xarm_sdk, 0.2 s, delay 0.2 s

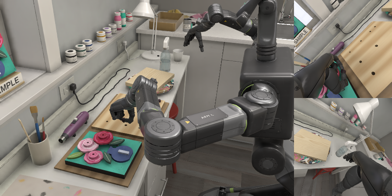R 390 -447 984, 0 1 -100, 88 -48 0, 96, tips 15 -12 123, 21 106 124, 4 106 125, -13 107 122, -28 104 102. L 536 164 851, 2 -1 -100, -99 17 -2, 4, tips 18 -33 106, 19 -59 108, 7 -45 63, -10 -43 56, -22 -42 51. Base. Camera 129 1005 1500, 30 -81 -50, -94 -34 1
right.set_servo_cartesian([389.7, -447.0, 983.8, -179.7, -0.3, 61.5])
right.set_gripper_position(850)
right.move_thumb(15.0, -11.9, 123.1)
right.move_index(21.1, 105.6, 124.2)
right.move_middle(4.0, 106.2, 125.3)
right.move_ring(-12.5, 106.7, 121.6)
right.move_little(-28.1, 104.4, 102.2)
left.set_servo_cartesian([536.4, 164.5, 850.9, -179.0, -0.1, -99.8])
left.set_gripper_position(36)
left.move_thumb(18.1, -33.0, 106.2)
left.move_index(19.0, -58.9, 108.1)
left.move_middle(6.7, -45.2, 62.5)
left.move_ring(-10.1, -42.6, 55.8)
left.move_little(-22.1, -41.8, 50.7)
base.move(0.0, 0.0, 0.0)

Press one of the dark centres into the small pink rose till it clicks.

right.set_servo_cartesian([389.7, -446.7, 984.4, -179.7, -0.3, 61.5])
left.set_servo_cartesian([562.2, 263.0, 850.7, -178.4, -0.1, -99.8])
left.set_gripper_position(0)
left.move_thumb(18.9, -41.7, 102.0)
left.move_index(20.4, -48.9, 102.8)
left.move_middle(6.7, -44.8, 62.7)
left.move_ring(-10.3, -42.8, 55.6)
left.move_little(-21.6, -41.8, 51.0)
base.move(0.0, -0.1, 0.0)
